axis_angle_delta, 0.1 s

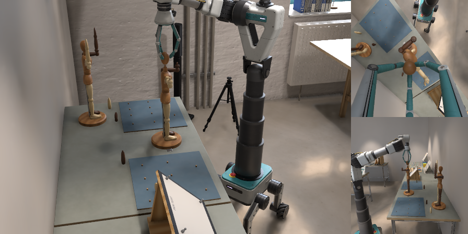R 601 -152 439, 1 0 -100, 34 94 0, 33, tips 0 -23 199, 20 11 199, -18 11 199. Base. Camera 1920 975 1050, -69 -56 -47, -63 78 0

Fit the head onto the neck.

position: 0.0 0.0 -0.6; gripper: 1.8; thumb: 0.0 1.5 -0.4; index: -2.1 -1.2 -0.8; middle: 1.9 -1.1 -0.8
base: 0.0 0.0 0.0
